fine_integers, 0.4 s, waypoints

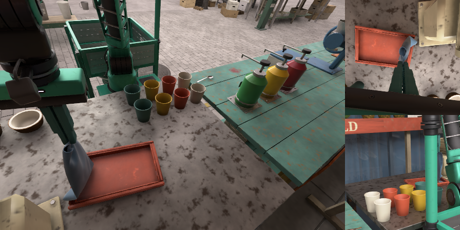R 770 -345 225, -1 -3 -100, -24 -97 3, 3. Camera 1082 -288 558, -57 43 -70, 52 85 10
77042,-34490,22538,30878,-3808,-72,277

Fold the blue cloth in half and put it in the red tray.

78556,-28388,18611,29860,-3700,-181,16
